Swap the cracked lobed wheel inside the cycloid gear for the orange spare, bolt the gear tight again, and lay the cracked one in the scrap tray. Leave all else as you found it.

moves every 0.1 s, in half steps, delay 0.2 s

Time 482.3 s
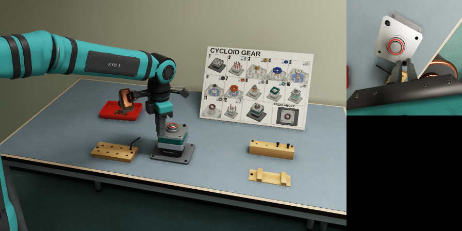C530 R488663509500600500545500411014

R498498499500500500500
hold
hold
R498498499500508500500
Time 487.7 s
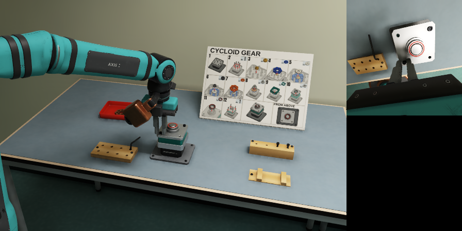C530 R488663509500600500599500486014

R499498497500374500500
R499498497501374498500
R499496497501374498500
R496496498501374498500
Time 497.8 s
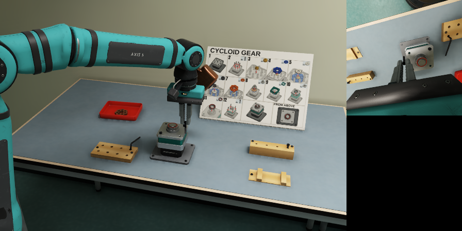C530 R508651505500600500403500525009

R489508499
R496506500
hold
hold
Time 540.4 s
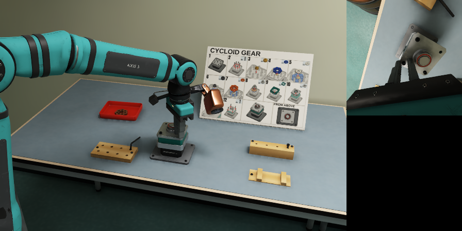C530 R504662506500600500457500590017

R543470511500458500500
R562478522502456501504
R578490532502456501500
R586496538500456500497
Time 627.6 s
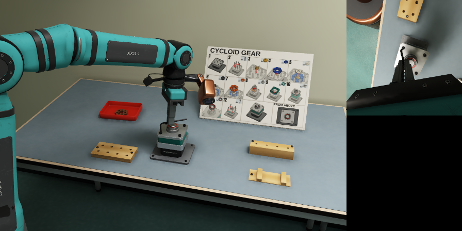C530 R496655512491599488473509596004

R496500498
hold
R496504498
hold
R497504497501506498500
R498506495501512498500
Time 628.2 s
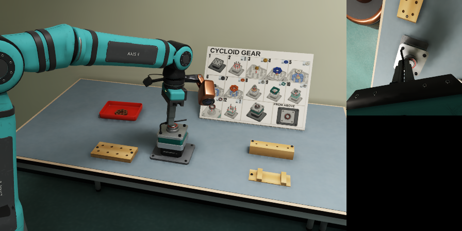C530 R496655512491599488473509596004

R499506493501520498500
R500506491500524500500
R499504488500530500500
R497504488498534499500
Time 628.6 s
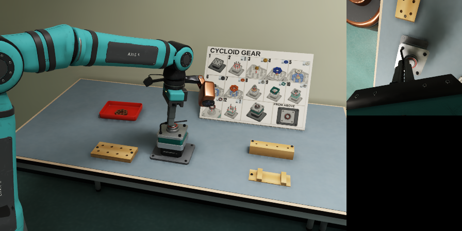C530 R496655512491599489480509598004

R498502486498536499500
R495502487498534499500
R495502487500532500500
R496502489500530500500
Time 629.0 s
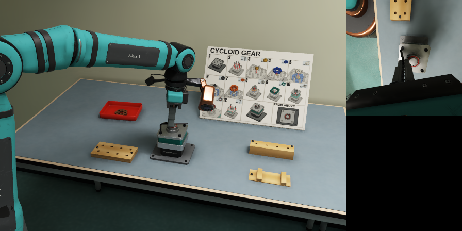C530 R497655510489599491499509600004

R495502491500522500500
hold
hold
hold
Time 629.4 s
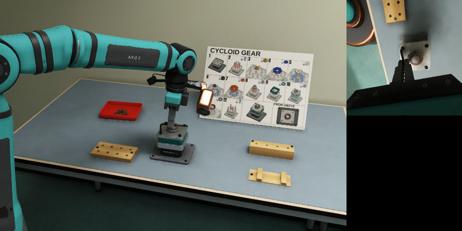C530 R497655508487599494515508599004

hold
R495502496498508499500
R494502493498518499500
R493502490500526500500
R493502490500528500500
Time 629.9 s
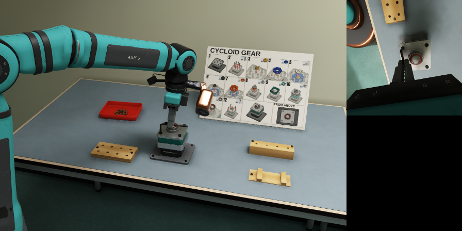C530 R496655508488599494518509598004

R493504490499528502500
R493504490497528501500
R492504490499528502500
R492504490500528500500
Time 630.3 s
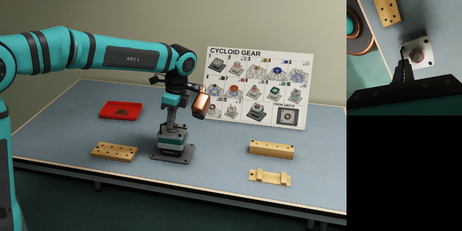C530 R496655507486599496534508594004

R492502490500528500500
R491502491498526499500
R492502494498518499500
hold
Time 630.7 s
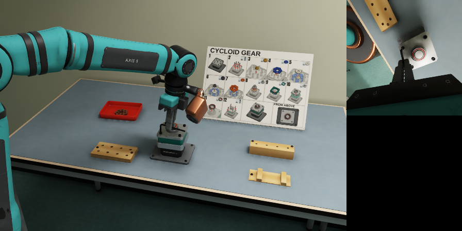C530 R496656505486599499549508587004

hold
R496500498
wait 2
R495500496499512502500
R493500492499524502500
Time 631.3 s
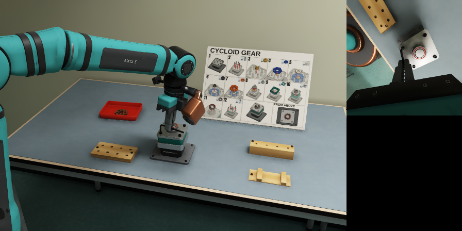C530 R495656505486599499554508584004

R491500491499532502500
R491500491500534500500
R489500490500534500500
R489500490500536500500
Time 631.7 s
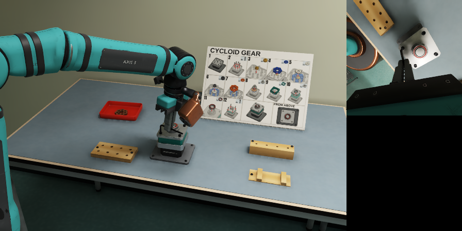C530 R495656504486599500563509577004

R487500490499536502500
R486500491499536502500
R488500492499536502500
R487500494499536502500
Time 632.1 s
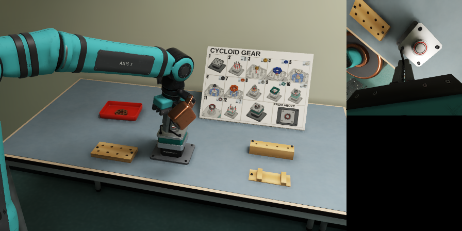C530 R494656503487599503577508563004

R485500493499536502500
R485500493499536502500
R487500494501526503500
hold
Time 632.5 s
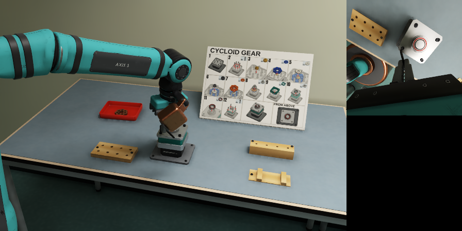C530 R492656502488599506588508546004

hold
hold
R493500497499514502500
R488500497499524502500
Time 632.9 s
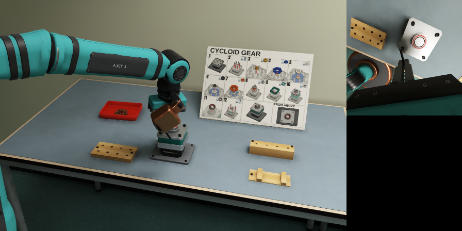C530 R491656502488599507593508537004

R486500496500534500500
R485500495500536500500
R485500495501538503500
R486500496501538503500
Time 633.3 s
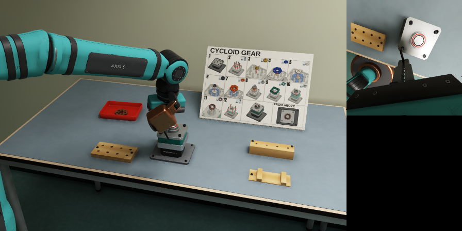C530 R491656502489599508596508527004

R486500498501538503500
R486500498499538502500
R483500499501538503500
R483500499501536503500
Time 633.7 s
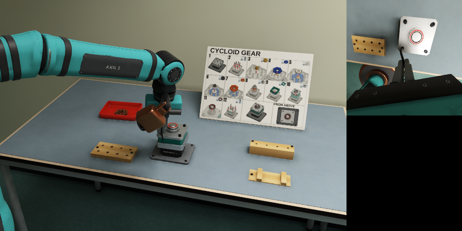C530 R489656501491599511599508506004

R485500500501526503500
hold
hold
hold
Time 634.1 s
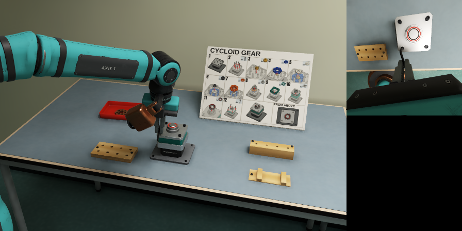C530 R487656501493599512599508488005

hold
R491500500499514502500
R488500501499524502500
R486500502502532501500
R483500503502534501500
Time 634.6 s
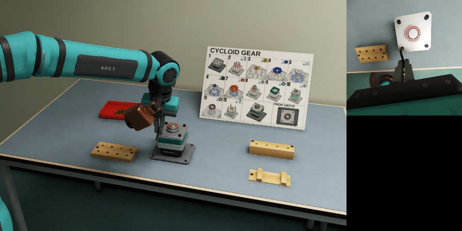C530 R487656501494599512598508485005

R482500505502534501500
R482500505501536503500
R482500505501536503500
R482500505501534503500
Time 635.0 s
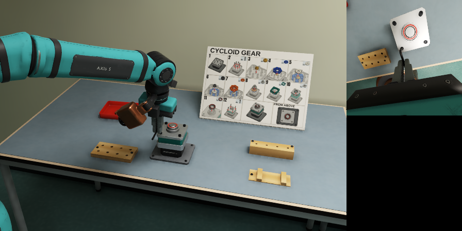C530 R486656502497599513594507467005

R485500504501524503500
hold
hold
hold
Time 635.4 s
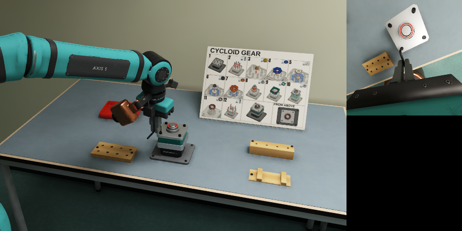C530 R485656502499599513587507451005

hold
R493500501501498503500
R494500499501492503500
R496498500503486503500
R496498498501484503500
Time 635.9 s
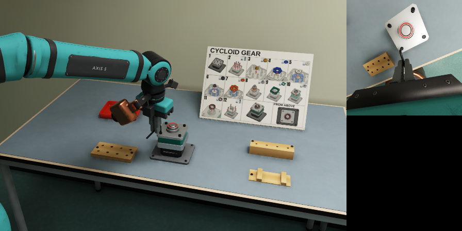C530 R484656502499599513587507451005

R498496499501486503500
R498494499502488501500
R499492497502488501500
R499490497502488501500
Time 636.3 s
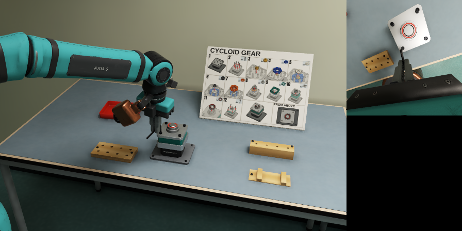C530 R485656502497599513591508458004

hold
R499490497500492500500
hold
hold
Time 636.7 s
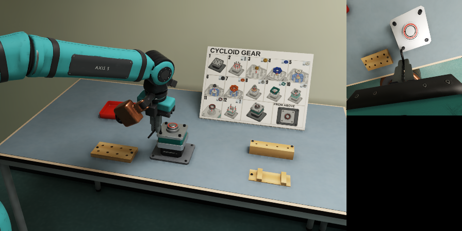C530 R485655502496599514593509464004

hold
hold
R499494497500492500500
R502492496500484500500
R504488495500478500500
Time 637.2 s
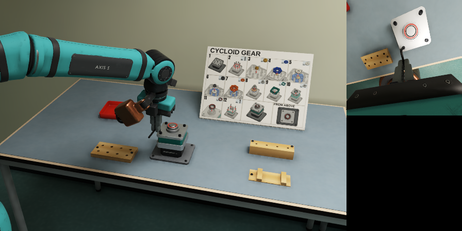C530 R485655502496599513593509465004

R506488496500476500500
R507488499500474500500
R507490499501472498500
R508494502501472498500
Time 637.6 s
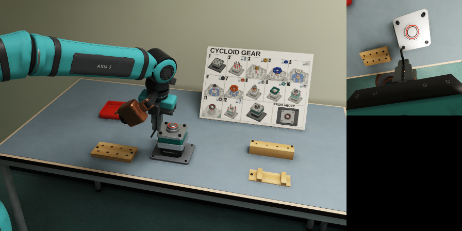C530 R486654501494599513597509476004

R508494502500470500500
R509496504500468500500
R510496507500468500500
R510496507501466498500
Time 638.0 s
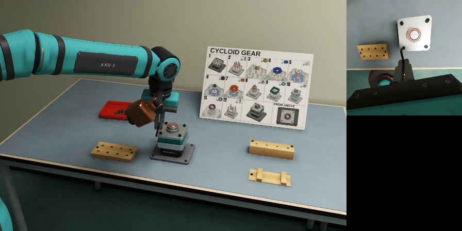C530 R487653502492599512599509492004

R511498510500466500500
R510498511500464500500
R511498514500464500500
R511498514501462498500
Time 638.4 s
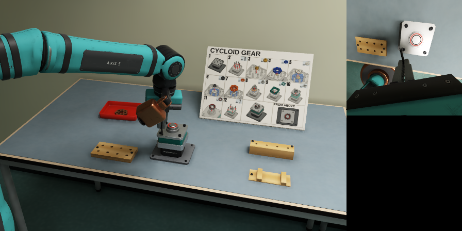C530 R489653503490599510599509512004

R512498517501462498500
R512498517500462500500
R513498519500462500500
R513498519500460500500
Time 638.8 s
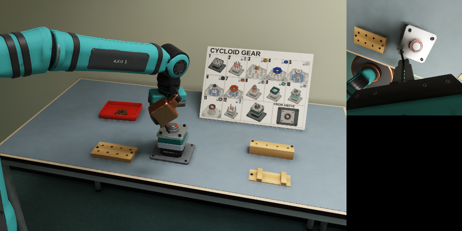C530 R492653506488599508594508533004

R512498521501460498500
R511496523501460498500
R511496523500460500500
R513496524500460500500
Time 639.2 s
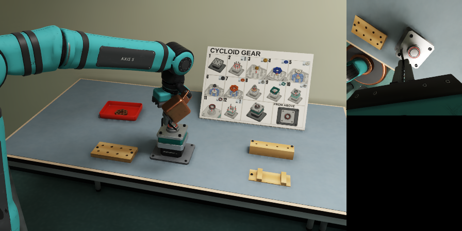C530 R494653509487599505584509554004

R515496525500460500500
R511496523501460498500
R510498522501460498500
R510498522500462500500
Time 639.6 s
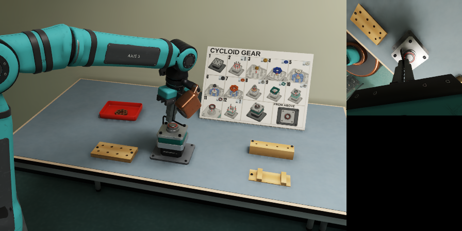C530 R497653514486599501568509572004

R510498520500462500500
R510498520500462500500
R509498519500462500500
R506498520500464500500
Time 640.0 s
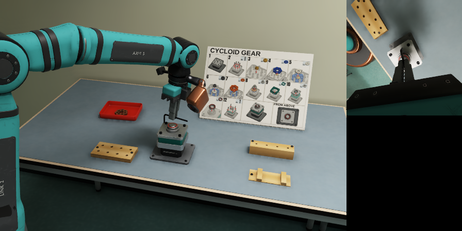C530 R499653518486599498550509586004

R503496521503464499500
R502496519503466499500
R502498519500466500500
R501500516500468500500
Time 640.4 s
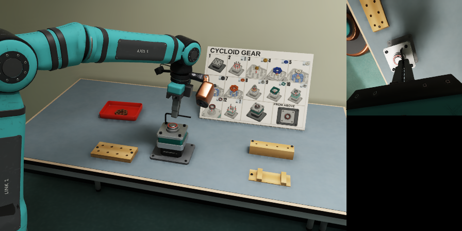C530 R500653521487599495530509595004

R501500516500468500500
R500498513500470500500
R499498511501470498500
R498500508500472500500
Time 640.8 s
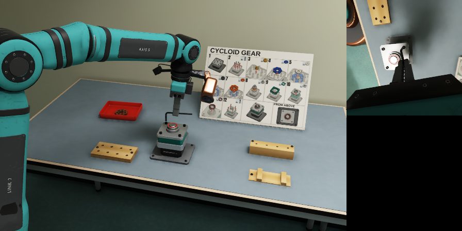C530 R501653525488599493510508599004

R497502507500472500500
R497502505500474500500
R496502505500478500500
R497500503500484500500
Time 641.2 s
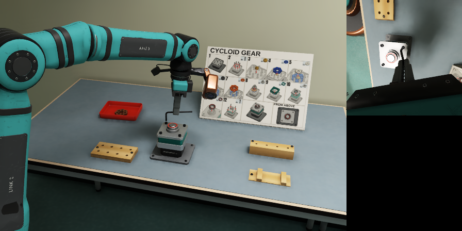C530 R501653526490599491493508599004

hold
hold
hold
hold
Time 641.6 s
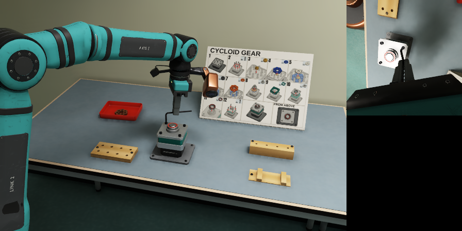C530 R501654527490599490483509598004

R498498499
R498500499502500501500
R498500499504500502500
R498500499
R498500499504500500500
hold
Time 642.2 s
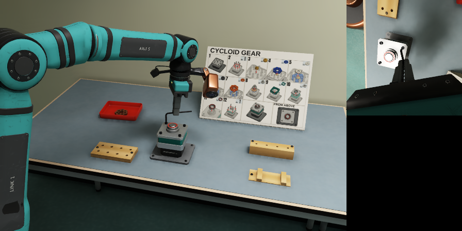C530 R501655528490599491482508598004

hold
R499498497
hold
hold
R496500498
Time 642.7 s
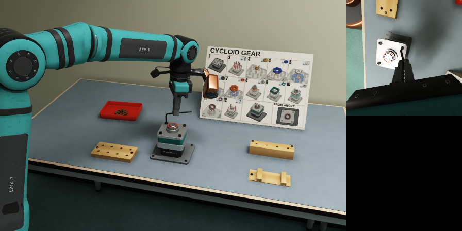C530 R501655528490599492482506598004

R498502499
R498502499
R499502497500502500500
R500502496500506500500
R499504493500512500500
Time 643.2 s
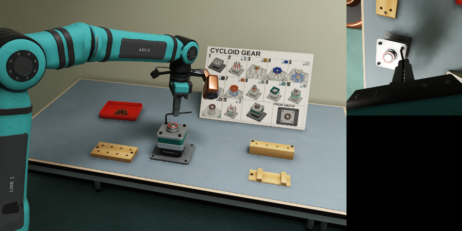C530 R501655528490599492482506598004

R499504493500518500500
R497504492500522500500
R497502492501524498500
R496502489499526497500
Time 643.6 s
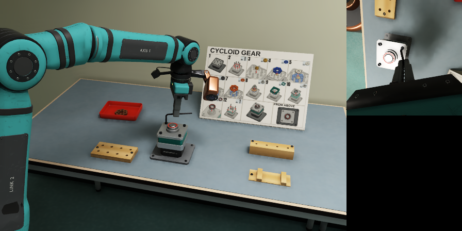C530 R501656527489599493488506599004

R496502489498528499500
R496498489500530500500
R496498489500530500500
R496498489500528500500
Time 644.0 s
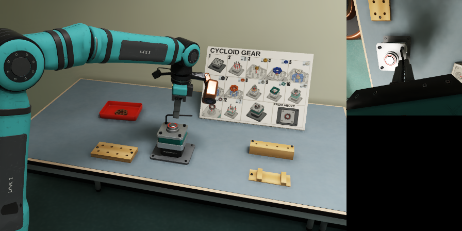C530 R501656526488599495503506600004

hold
R495498496499510502500
hold
hold
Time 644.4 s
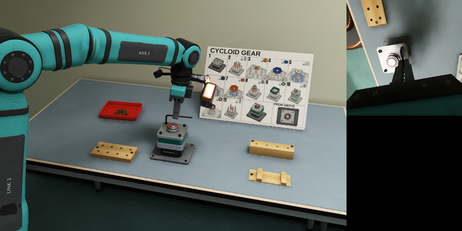C530 R501656525488599497518505598004

hold
R496498494499510502500
R494498493499518502500
R493498490499524502500
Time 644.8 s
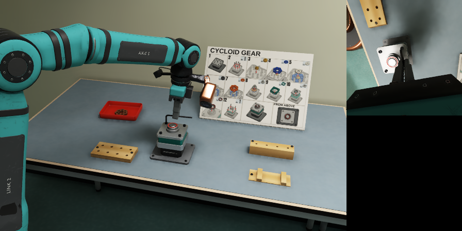C530 R501656525488599497520505598004

R494498489499526502500
R493498486499526502500
R493500486497526501500
R491500485497526501500
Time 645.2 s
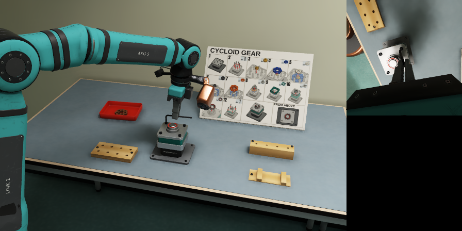C530 R501656524488599499531505595006

R493500486497526501500
R492500488
hold
hold
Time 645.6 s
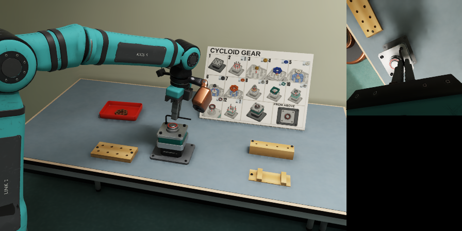C530 R500656523488599501544504590006

R494500493497504501500
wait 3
R493500490497508501500
R493500490497514501500
hold
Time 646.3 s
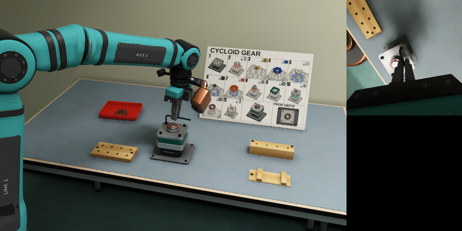C530 R500656523488599501546504589006

hold
R495500491
hold
hold
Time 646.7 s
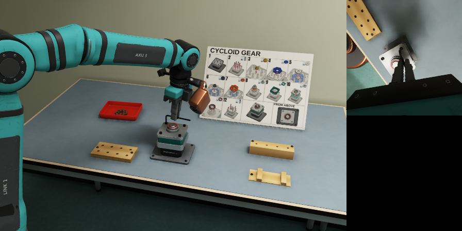C530 R500656523488599502550504586006

R494500493497498503500
R496500494497492503500
R497500497497486501500
R497498497499484502500
R499496497499486502500
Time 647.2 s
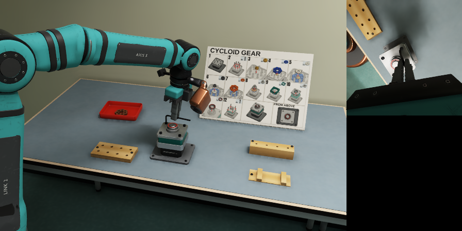C530 R500656522487599501547505588005

R498492499499488502500
R498490499500490500500
R498488499500490500500
R500488500500492500500
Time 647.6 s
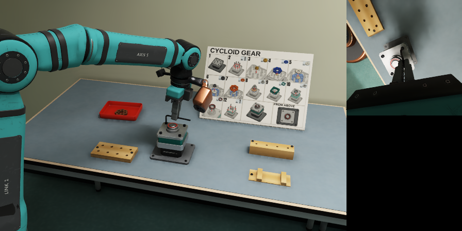C530 R500656523487599499540506592004

R500488500500492500500
hold
hold
hold
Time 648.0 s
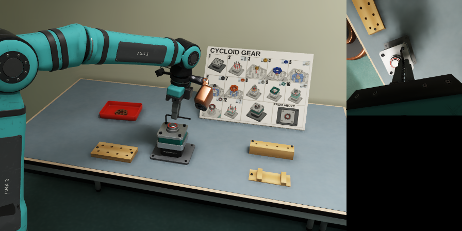C530 R500655523487599499535506593004

hold
R499494502500492500500
R501490503500484500500
R502488505500478500500
